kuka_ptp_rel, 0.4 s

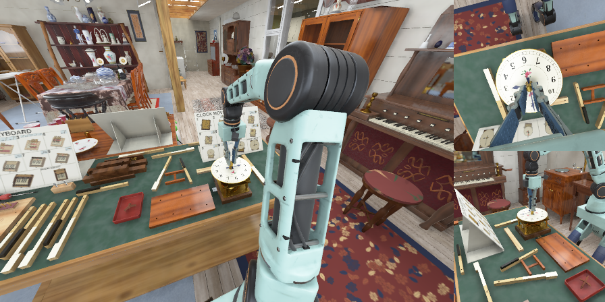R joints 37 19 29 96 -10 68 -6, 491 -113 174, 0 0 -100, 0 100 0, 15. Torso joints 230. Base. Camera 2 103 603, 76 -30 -58, -37 -93 0

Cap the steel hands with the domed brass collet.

PTP_REL {A1 -0.02, A2 -0.06, A3 -0.02, A4 0.06, A5 -0.04, A6 -0.04, A7 0.03}
GRIP(55.4)
